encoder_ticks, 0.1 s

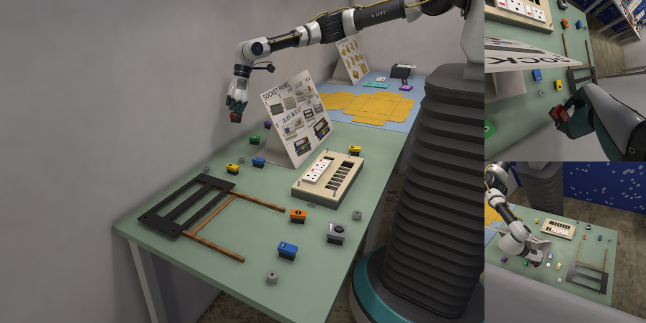R joints 0 74 64 91 -61 -79, 337 -716 183, 0 -40 -92, 74 62 -27, 10, tips 18 29 124, 15 63 126, 7 45 63, -11 43 56, -22 42 51. Torso joints 440. Base. Camera 1180 21 599, -67 -57 -48, -63 77 -4
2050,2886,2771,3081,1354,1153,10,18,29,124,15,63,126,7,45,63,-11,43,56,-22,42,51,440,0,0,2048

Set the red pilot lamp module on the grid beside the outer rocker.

2070,2867,2815,3025,1368,1286,0,18,50,117,19,42,118,6,45,63,-11,43,56,-22,42,51,440,0,0,2048
